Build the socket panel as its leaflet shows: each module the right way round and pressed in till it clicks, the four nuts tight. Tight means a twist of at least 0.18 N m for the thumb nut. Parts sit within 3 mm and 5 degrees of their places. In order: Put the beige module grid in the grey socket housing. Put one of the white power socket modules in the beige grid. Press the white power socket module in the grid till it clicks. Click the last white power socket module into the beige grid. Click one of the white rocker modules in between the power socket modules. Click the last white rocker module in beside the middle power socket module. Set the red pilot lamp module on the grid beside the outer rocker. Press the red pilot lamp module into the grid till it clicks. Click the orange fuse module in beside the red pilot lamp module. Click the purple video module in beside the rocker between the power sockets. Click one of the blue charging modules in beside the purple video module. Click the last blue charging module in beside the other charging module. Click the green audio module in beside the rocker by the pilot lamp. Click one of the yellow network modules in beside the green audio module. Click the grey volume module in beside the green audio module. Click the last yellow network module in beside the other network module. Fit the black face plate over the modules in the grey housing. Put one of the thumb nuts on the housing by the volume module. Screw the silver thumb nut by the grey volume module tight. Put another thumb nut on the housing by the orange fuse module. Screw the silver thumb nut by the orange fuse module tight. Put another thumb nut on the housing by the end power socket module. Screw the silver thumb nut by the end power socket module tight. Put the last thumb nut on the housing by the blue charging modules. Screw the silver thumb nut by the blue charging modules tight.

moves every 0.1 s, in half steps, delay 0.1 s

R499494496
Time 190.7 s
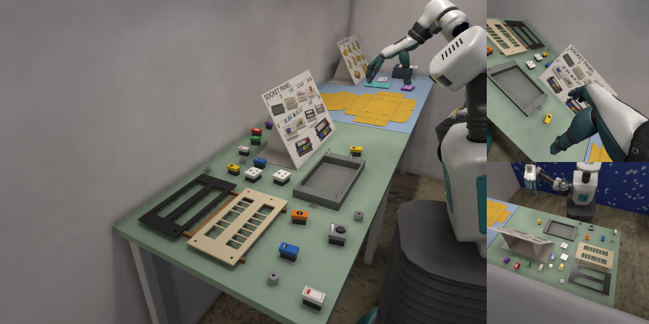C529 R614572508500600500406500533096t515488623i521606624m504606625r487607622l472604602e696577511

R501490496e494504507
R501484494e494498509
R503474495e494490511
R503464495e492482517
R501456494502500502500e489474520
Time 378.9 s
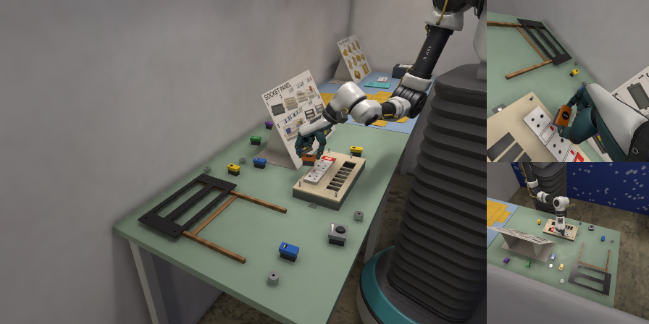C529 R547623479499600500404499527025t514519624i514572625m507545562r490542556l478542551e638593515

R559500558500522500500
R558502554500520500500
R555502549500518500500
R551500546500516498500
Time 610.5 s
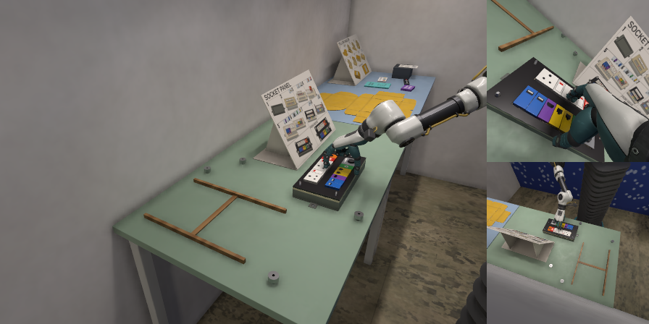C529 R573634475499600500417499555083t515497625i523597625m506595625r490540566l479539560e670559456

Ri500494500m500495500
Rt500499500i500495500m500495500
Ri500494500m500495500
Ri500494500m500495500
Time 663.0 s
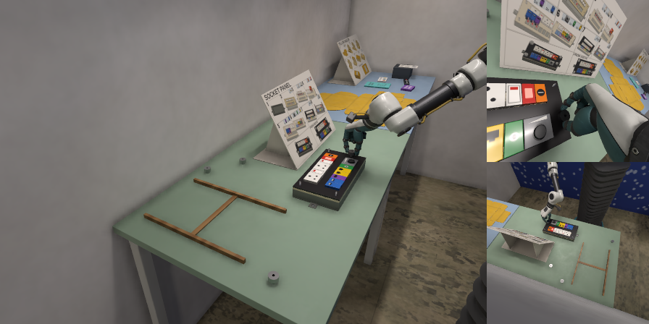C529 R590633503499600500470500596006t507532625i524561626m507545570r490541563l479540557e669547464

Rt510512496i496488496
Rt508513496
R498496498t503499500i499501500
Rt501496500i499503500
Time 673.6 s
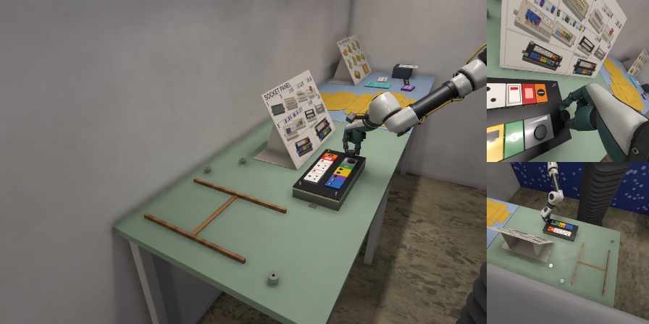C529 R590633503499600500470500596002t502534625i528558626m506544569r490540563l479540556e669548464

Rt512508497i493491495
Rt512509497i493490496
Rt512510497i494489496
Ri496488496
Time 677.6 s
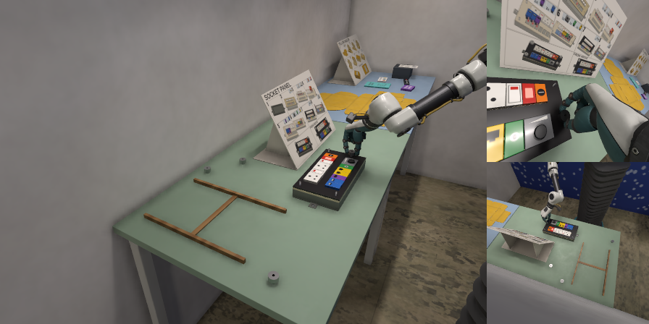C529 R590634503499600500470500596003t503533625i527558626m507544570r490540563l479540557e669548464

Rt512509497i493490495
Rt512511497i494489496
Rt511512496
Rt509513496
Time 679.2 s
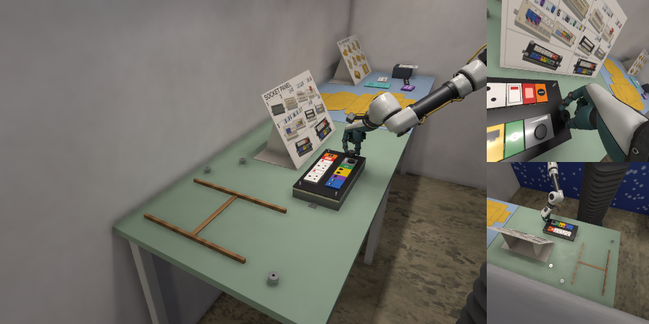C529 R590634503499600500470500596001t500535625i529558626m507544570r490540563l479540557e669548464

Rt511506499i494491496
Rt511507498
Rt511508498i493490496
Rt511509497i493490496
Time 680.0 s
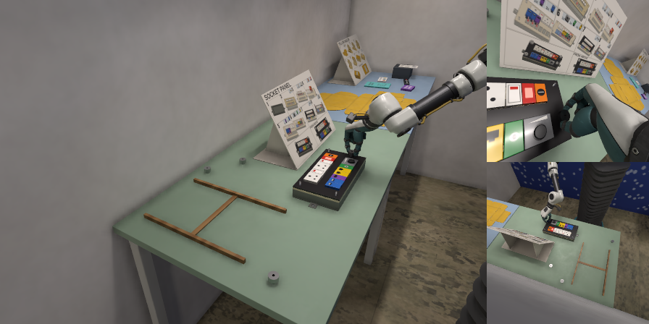C529 R590634503499600500470500596009t513529625i518563626m507544570r490540563l479540557e669548464

Rt502496500i498503500
Rt501495500i499505500
Rt499496500i501503500
Rt492498500i507501500
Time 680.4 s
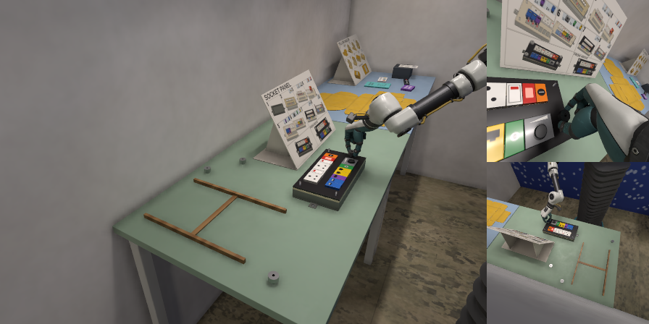C529 R590634503499600500470500596014t516526625i515566626m507544570r490540563l479540557e669548464

Rt486503500i513497500
Rt484507500i514493500
Rt490509499i509492499
Rt499510500i501491499
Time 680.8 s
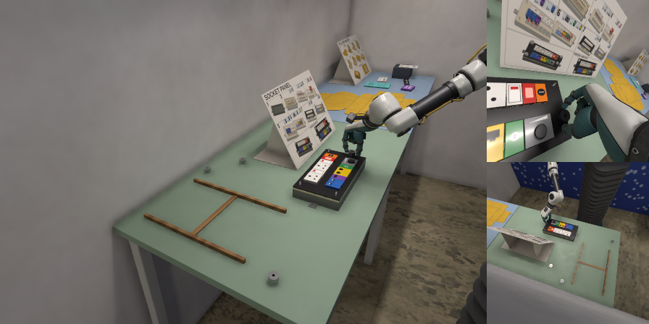C529 R590634503499600500470500596013t502526625i527564626m507544570r490540563l479540557e669548464

Rt508512499i495489497
Rt511512499i493488497
Rt510506499i494491497
Rt510506500
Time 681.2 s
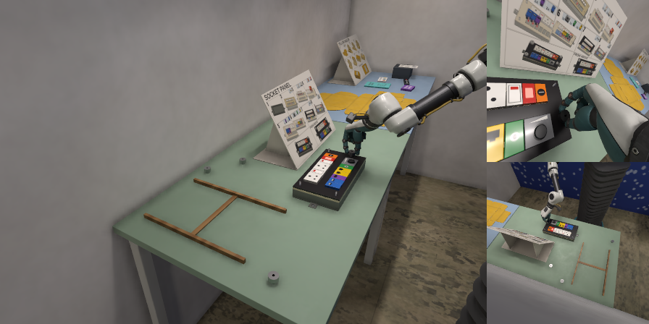C529 R590634503500600500470500596000t502536625i528557626m507544570r490540563l479540557e669548464

Rt511506499i495491496
Rt511507498i494491496
Rt512508498i493491496
Rt512509497i493490496
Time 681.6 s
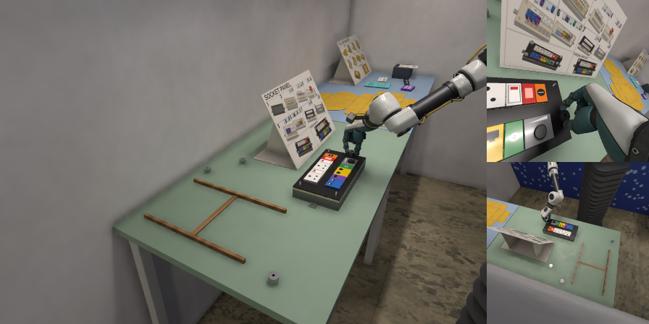C529 R590634503499600500470500596004t505533625i526559626m507544570r490540563l479540557e669548464

Rt511511497i494489496
Rt510512496
Rt509513496i499488496
Rt503499500i499502500
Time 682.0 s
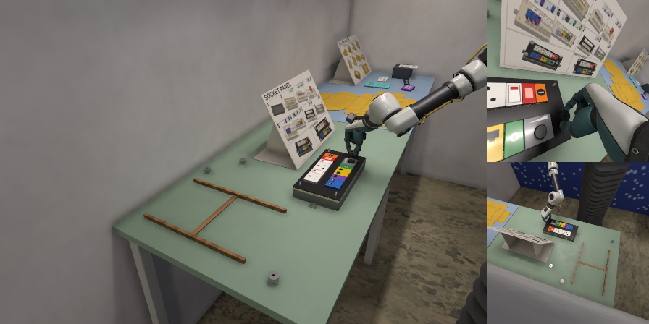C529 R590634503499600500470500596010t513528625i516562626m507544570r490540563l479540557e669548464

R498496498t502496500i499505500
Rt500495500i499505500
Rt495497500i504503500
Rt488501500i510499500
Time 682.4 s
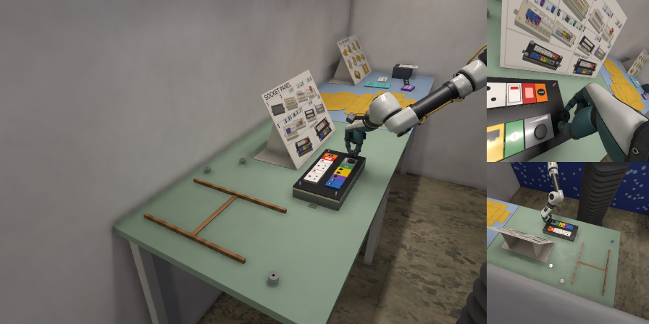C529 R590634503499600500470500596015t516525625i515566626m507544570r490540563l479540557e669548464

Rt484506500i514494500
Rt487508499i513492499
Rt496510499i505491499
Rt505511499i497490498
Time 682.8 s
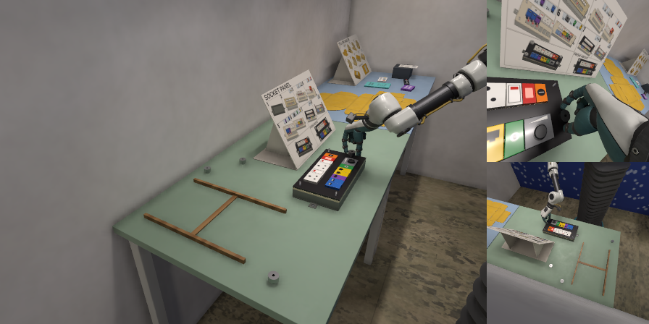C529 R590634503500600500470500596010t500528625i529562626m507544570r490540563l479540557e669548463

Rt510513499i493488497
Rt511507500
Ri494491497
Rt510507499
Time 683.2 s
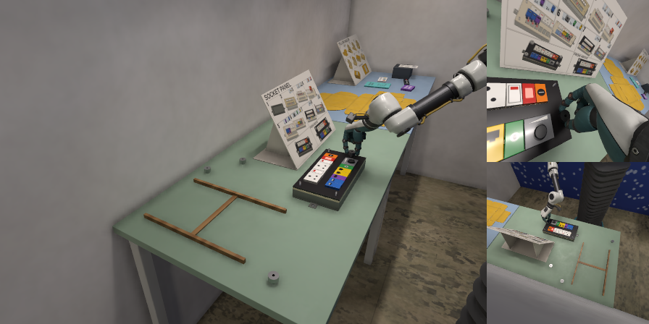C529 R590634503499600500471500596001t502535625i529557626m507544570r490540563l479540557e669548463

Rt511507498i493491496
Rt512508498i494491496
Rt513509497i494491495
Rt512511497i494490496
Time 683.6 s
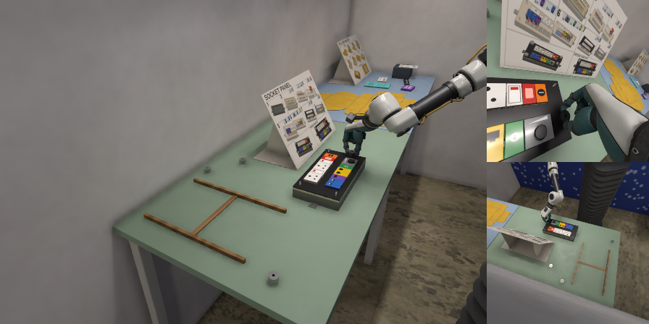C529 R590634503499600500470500596006t505531625i524560626m507544570r490540563l479540557e669548464

Rt512512496i495489496
hold
Rt505499500i498501500
Rt503496500i499503500
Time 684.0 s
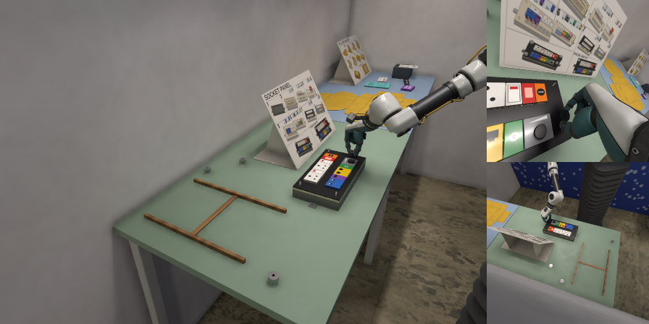C529 R590634504500600500471500596010t513529625i516563626m507544570r490540563l479540557e669548464

Rt502495500i499505500
Rt498497500i501503500
Rt491500500i508500500
Rt485504500i513496500
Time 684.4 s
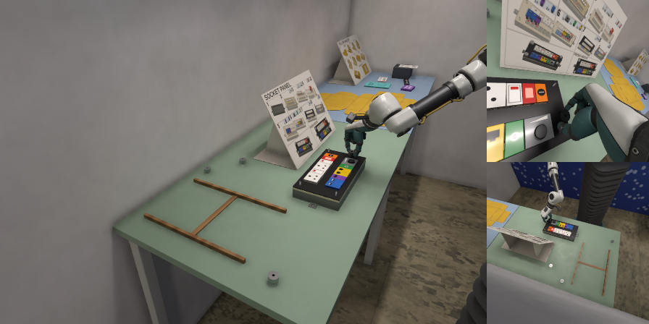C529 R590634503499600500470500596017t515524625i516567626m507544570r490540563l479540557e669548464

Rt485508500i514493500
Rt492509499i508492499
Rt502511499i500490498
Rt509512499i494488497
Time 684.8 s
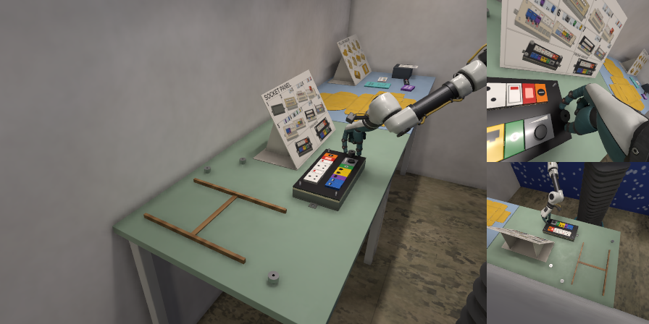C529 R590634503499600500470500596007t499530625i531561626m507544570r490540563l479540557e669548463

Rt510512499i493488496
Rt511507500i494491497
Ri494491497
Rt511507499i493491497
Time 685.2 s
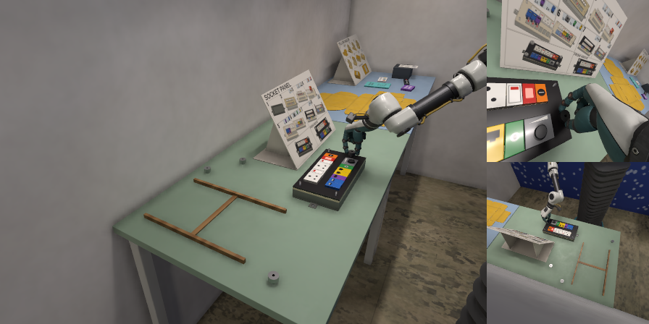C529 R590634503499600500470500596001t502535625i529557626m507544570r490540563l479540557e669548464

R500498498t512508498i493491496
Rt512509497i493490495
Rt512510496i494490495
Rt510511496i494489496
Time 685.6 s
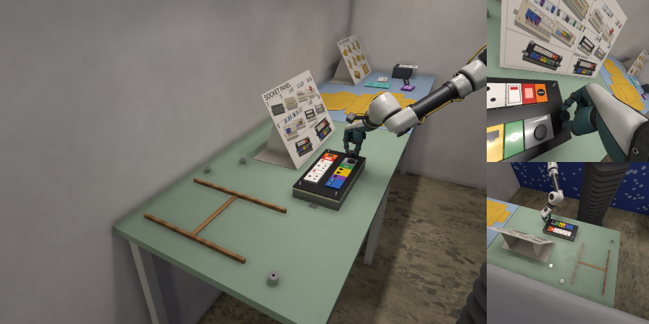C529 R590634504499600500470500596007t508531625i523561626m507544570r490540563l479540557e669548464

Rt509512496
hold
Rt501497500i499502500
Rt500494500i499505500
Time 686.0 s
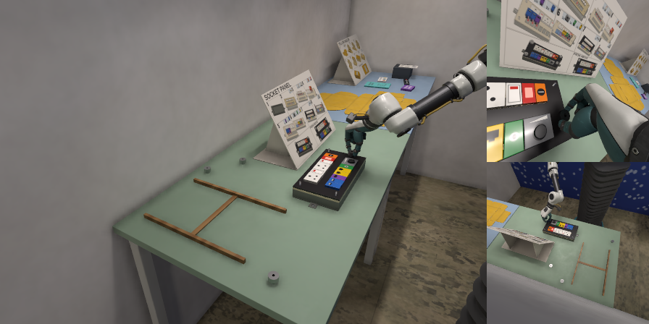C529 R590634503500600500470500596009t516529625i515563626m507544570r490540563l479540557e669548463

Rt498495500i500505500
Rt493497500i505503500
Rt487502500i512498500
Rt484507500i515494500
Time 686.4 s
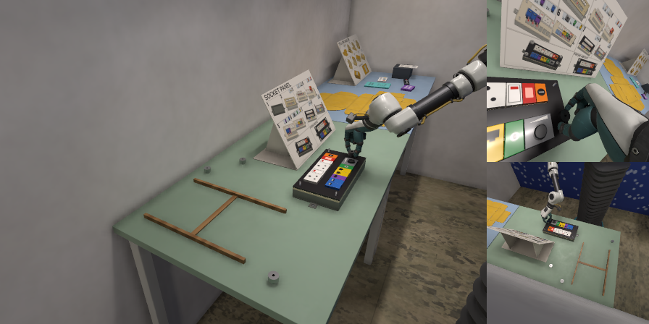C529 R590634503499600500470500596017t514524625i516567626m507544570r490540563l479540557e669548463

Rt489509500i511492500
Rt497510500i503491499
Rt507512499i496489497
Rt511513499i493487496
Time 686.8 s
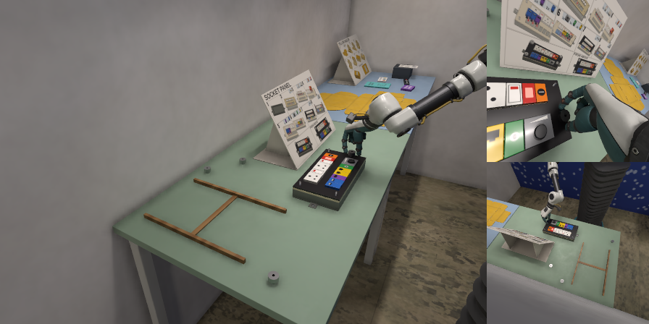C529 R590634503499600500470500596005t499532625i531559626m507544570r490540563l479540557e669548463

Rt511506500i494491498
Ri494491497
Rt511506499i494492497
Rt511507498i494491496
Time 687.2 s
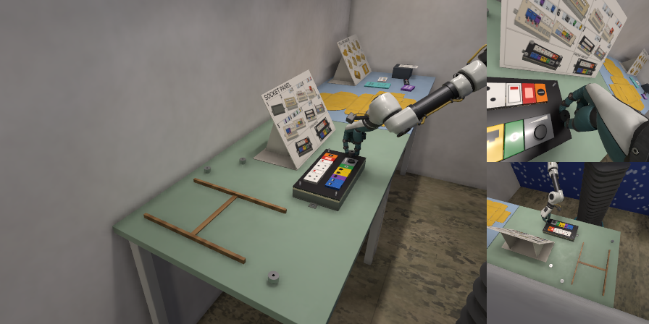C529 R590634503499600500470500596002t503534625i528558626m507544570r490540563l479540557e669548463

Rt512508497i494491496
Rt512509497i494491496
Rt512511497i494490496
Rt511512497i495489496
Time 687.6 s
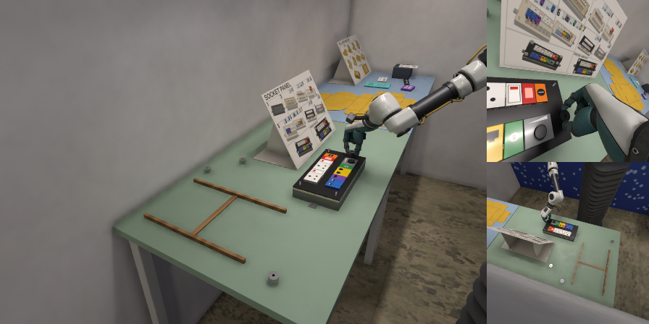C529 R590634504499600500470500596007t508530625i522561626m507544570r490540563l479540557e669548463

hold
Rt503496500i498504501
Rt501493500i498507501
Rt500492500i498508500
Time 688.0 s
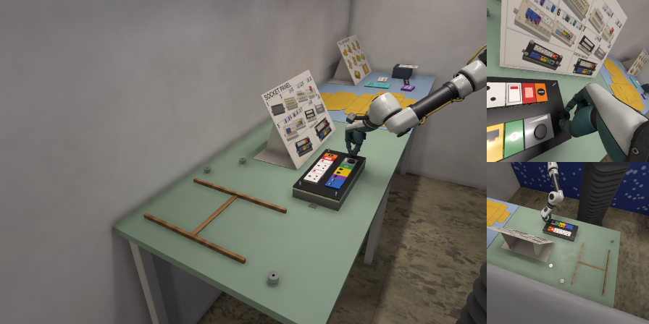C529 R590634503500600500470500596006t516531625i516560625m507544570r490540563l479540557e669548463

Rt496495500i503505500
Rt489499500i509501500
Rt484505500i514495500
Rt485508500i513492500
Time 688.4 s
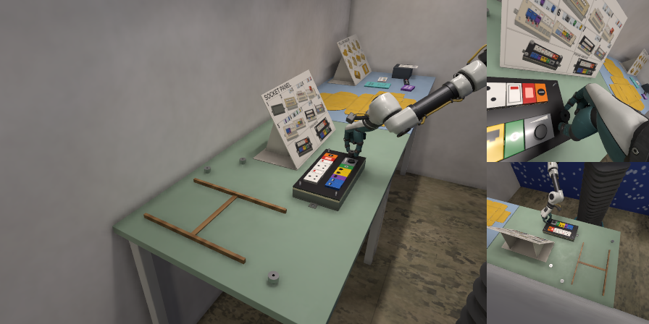C529 R590634503499600500470500596017t512524625i519567626m507544570r490540563l479540557e669548463

Rt494509500i507492499
Rt503511500i498490498
Rt510513499i493488497
Rt512508500
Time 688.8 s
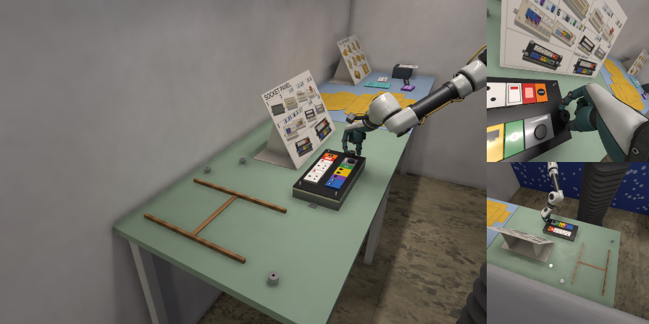C529 R590634503500600500470500596002t500533625i530558625m507544570r490540563l479540557e669548463

hold
Rt511506499i495492497
Rt511507498i494492496
Rt511507498i493491496
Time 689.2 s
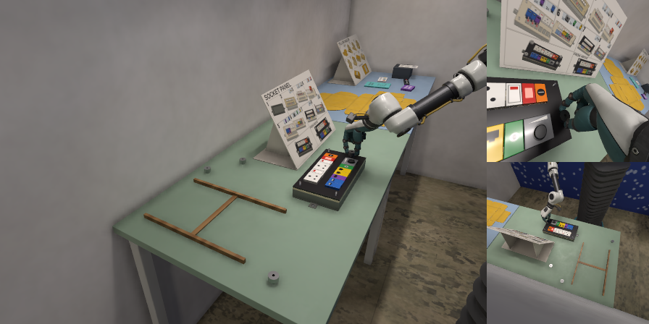C529 R590634504499600500470500596002t503534625i528558626m507544570r490540563l479540557e669548463

Rt512508497i493491496
Rt511508497i494491496
Rt511510496
Ri497490497
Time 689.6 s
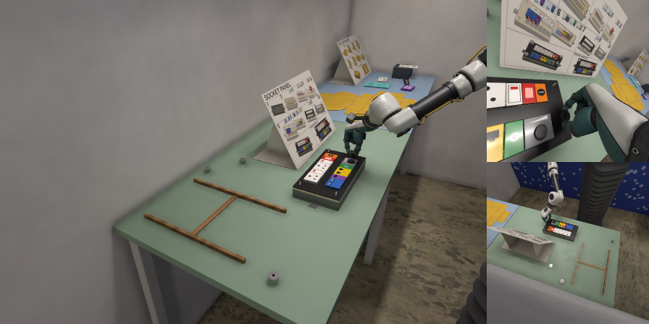C529 R590634503499600500470500596006t510531625i520560626m507544570r490540563l479540557e669548463

Rt504498500i497503500
Rt503496500i498505500
Rt502494500i499507500
Rt499495500i501505500
